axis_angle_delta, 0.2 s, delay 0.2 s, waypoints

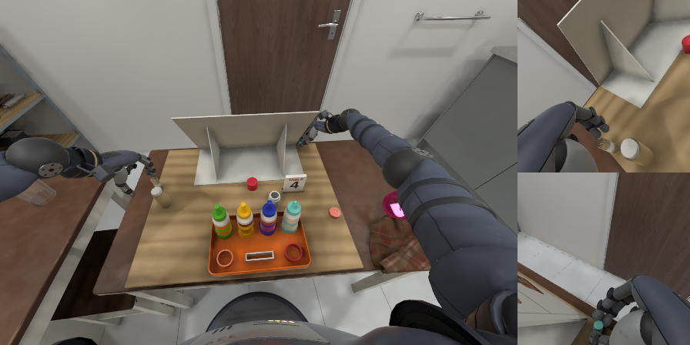R 740 -250 31, -9 47 -88, 98 19 0, 12, tips 15 31 124, 24 58 125, 6 59 127, -10 40 66, -21 39 60. L 480 301 151, 0 0 -100, -92 39 0, 60, tips 15 -9 125, 24 -84 126, 6 -84 126, -10 -40 66, -21 -39 59. Base. Camera 127 -7 585, 63 -6 -77, -9 -100 0

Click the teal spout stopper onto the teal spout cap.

right position: -0.1 0.0 0.0; rotation: 0.09 -0.12 0.99 0.7; gripper: 0.0; thumb: 0.0 0.5 0.0; index: 0.0 -0.6 0.0; middle: 0.0 -0.1 -0.2; ring: 0.0 0.0 0.0; little: -0.1 0.0 0.0
left position: 0.0 0.0 0.0; gripper: 6.0; thumb: 0.0 0.0 0.0; index: 0.0 0.0 0.0; middle: 0.0 0.0 0.0; little: 0.0 0.0 0.0
base: 0.0 0.0 0.0
